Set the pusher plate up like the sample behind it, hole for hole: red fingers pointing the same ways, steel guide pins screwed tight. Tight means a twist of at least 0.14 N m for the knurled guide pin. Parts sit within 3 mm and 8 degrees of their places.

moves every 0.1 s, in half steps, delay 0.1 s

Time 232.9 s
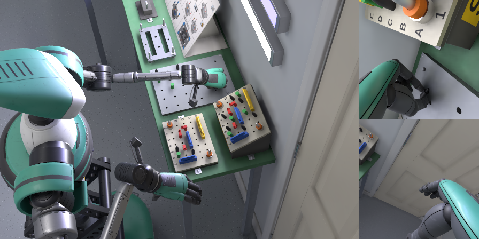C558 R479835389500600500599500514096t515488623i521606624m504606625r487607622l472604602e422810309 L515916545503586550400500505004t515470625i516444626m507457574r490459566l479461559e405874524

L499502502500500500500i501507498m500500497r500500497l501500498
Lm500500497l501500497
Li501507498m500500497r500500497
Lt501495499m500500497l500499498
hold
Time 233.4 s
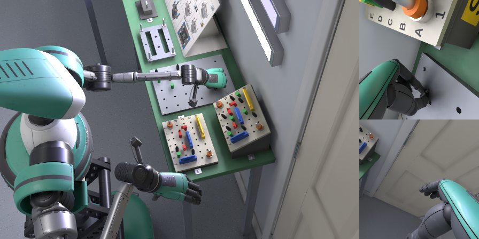C558 R479835389500600500599500514096t515488623i521606624m504606625r487607622l472604602e422810309 L515916545503586550400501505002t515468625i516446626m507457570r490459562l479461556e405874524

hold
L497488500
L493476500500502500500
L481474495500512500500
L467484490500524500500
L461492488500536500500
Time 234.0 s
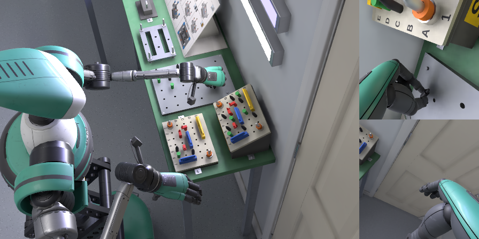C558 R479835389500600500599500514096t515488623i521606624m504606625r487607622l472604602e422810309 L513913544504586550400501508002t515468625i516446626m507457569r490459561l479460555e403874526

L461496488500542500500
L464498490499546502500
L468500493497548500500
L469500494498548499500
L469500494498548499500
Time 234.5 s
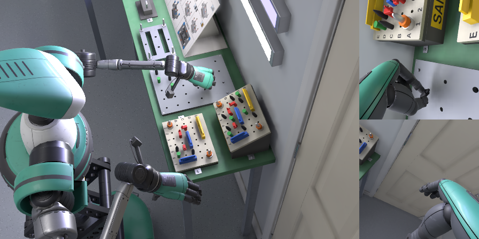C558 R479835389500600500599500514096t515488623i521606624m504606625r487607622l472604602e422810309 L505912541522586546410500543002t515468625i516446626m507457569r490459561l479460555e389868538

L468500493500548500500
L466500495499548502500
L469500494499548502500
L470500497499548502500
L471502495499548502500e492482511
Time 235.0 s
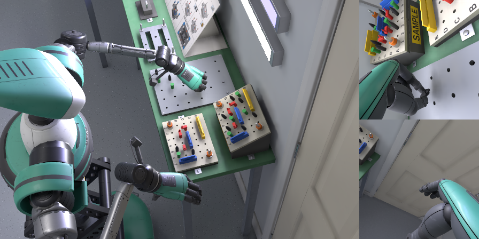C558 R479835389500600500599500514096t515488623i521606624m504606625r487607622l472604602e422810309 L497912539538586533435500576002t515468625i516446626m507457569r490459561l479460555e383855549

L469500494498550499500
L469498494498550499500
L471498495498548499500
L474500495499548502500
L472500494499548502500
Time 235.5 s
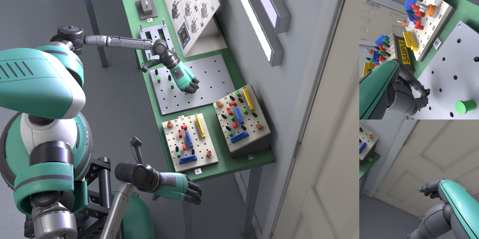C558 R479835389500600500599500514096t515488623i521606624m504606625r487607622l472604602e422810309 L490912537549586515472500596002t515468625i516447626m507457569r490459561l479460555e381852551

L471500495500548500500
L471500495500548500500
L474500495500548500500
L474500495499548502500
L474500495500548503500
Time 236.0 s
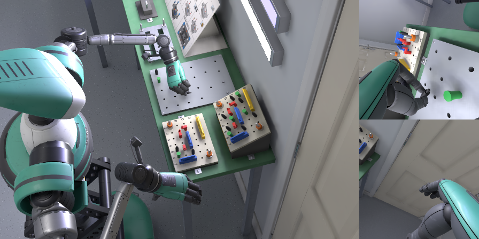C558 R479835389500600500599500514096t515488623i521606624m504606625r487607622l472604602e422810309 L483912534551586493514500599001t515468625i516447626m507457569r490459561l479460555e385853550

L472500494502548501500
L472500494502548501500
L472500494500546500500
L470500493500544503500
L467502490502540501500
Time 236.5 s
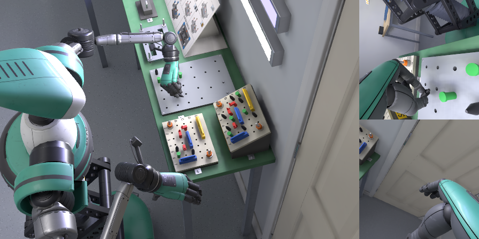C558 R479835389500600500599500514096t515488623i521606624m504606625r487607622l472604602e422810309 L475912532543586473553499585001t515468625i516447626m507457569r490459561l479460555e391854549

L469506491502528501500
L473510492500516500500
L484508495
hold
hold
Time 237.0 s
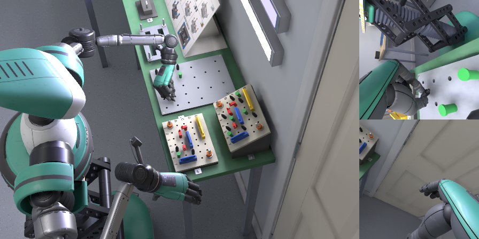C558 R479835389500600500599500514096t515488623i521606624m504606625r487607622l472604602e422810309 L468913530536586465570499571001t515468625i516447626m507457569r490459561l479460555e391854549

hold
L500502500
L500506500
L500510500
L500512500
L500510500
